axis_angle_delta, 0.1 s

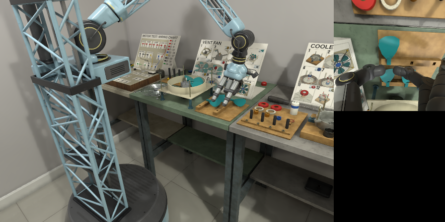R 479 -500 852, 0 14 -99, -100 8 1, 16, tips 0 -21 158, 30 125 157, 0 18 160, -30 124 157. Camera -541 -923 1322, 68 58 -45, 61 -79 -8

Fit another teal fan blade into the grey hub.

position: 0.0 0.1 -1.2; gripper: 1.6; thumb: 0.0 0.0 0.0; index: 0.0 0.0 0.0; middle: 0.0 0.0 0.0; ring: 0.0 0.0 0.0
